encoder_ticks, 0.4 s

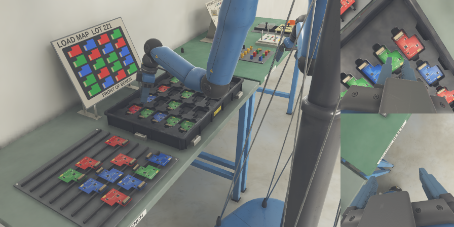R joints 51 -11 121 10 -86 -23, 341 -474 114, 39 -20 -90, -45 -89 0, 94. L joints 6 8 100 -12 -98 52, 508 303 96, 13 22 -97, 86 -50 1, 25. Torso joints 799. Base. Camera -524 932 729, 69 -51 -51, -62 -79 -4
2627,1917,3423,2165,1075,1790,94,2111,2137,3180,1912,933,2635,25,799,0,0,2048

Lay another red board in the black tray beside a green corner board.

2627,1917,3424,2164,1075,1790,94,2212,2106,3219,1897,906,2715,25,799,0,0,2048
